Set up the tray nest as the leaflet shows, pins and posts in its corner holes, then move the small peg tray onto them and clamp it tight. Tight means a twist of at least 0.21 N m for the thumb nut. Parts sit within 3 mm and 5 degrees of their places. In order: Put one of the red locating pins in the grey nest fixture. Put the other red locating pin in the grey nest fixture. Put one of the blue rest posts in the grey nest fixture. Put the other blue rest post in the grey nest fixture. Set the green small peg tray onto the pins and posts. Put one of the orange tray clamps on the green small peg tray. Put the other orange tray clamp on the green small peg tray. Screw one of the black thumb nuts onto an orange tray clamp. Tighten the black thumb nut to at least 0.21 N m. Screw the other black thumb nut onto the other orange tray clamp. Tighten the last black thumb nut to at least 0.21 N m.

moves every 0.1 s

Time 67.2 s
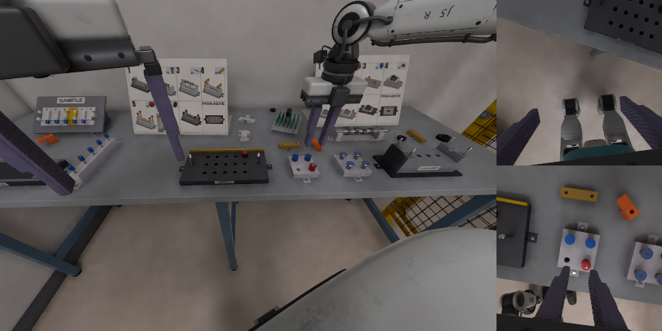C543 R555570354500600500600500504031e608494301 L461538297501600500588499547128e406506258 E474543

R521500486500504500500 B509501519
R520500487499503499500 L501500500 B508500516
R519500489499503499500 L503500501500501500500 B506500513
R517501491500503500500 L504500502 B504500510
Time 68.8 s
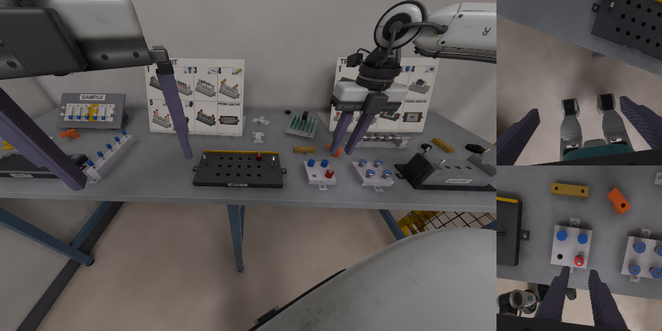C543 R570571345500600500600500495031e621505293 L464538299501600500590499545128e409506259 E474543

R500534500
R500542500
R500540500
R500529500
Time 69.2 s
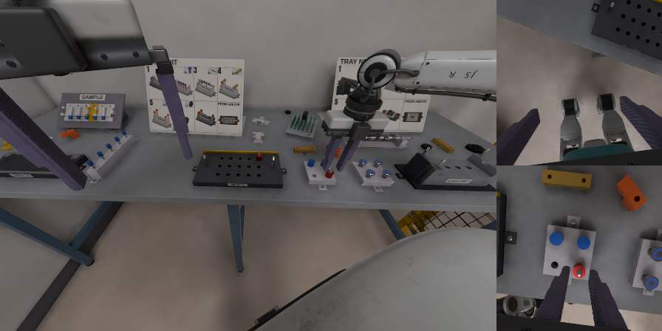C543 R570588345501600499600499495031e623511295 L464538299501600500590499545128e409506259 E474543

R500517500
R500513500
R500511500
R500507500
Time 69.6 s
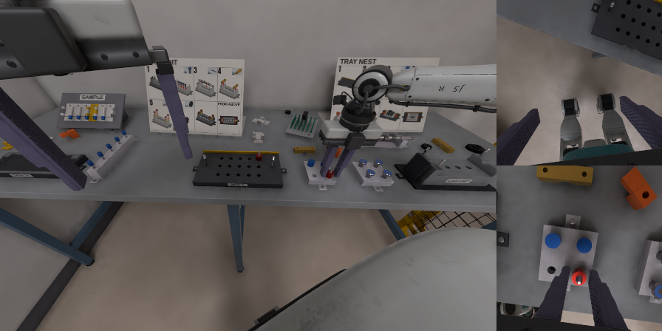C543 R570594345500600499600499495031e623513296 L464538299501600500590499545128e409506259 E474543

hold
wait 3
R500500500500500500493
R500500501
hold
